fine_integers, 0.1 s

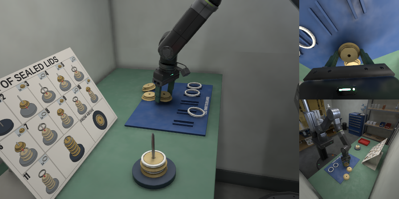R 643 -73 794, 15 -7 -99, 39 92 -1, 67. Base. Camera 386 800 1226, 31 -84 -44, -94 -33 -4
64314,-7344,79448,5932,29234,-567,6725,0,0,0

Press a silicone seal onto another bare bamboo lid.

63258,-6751,78981,5898,30400,-99,6238,0,-8,1
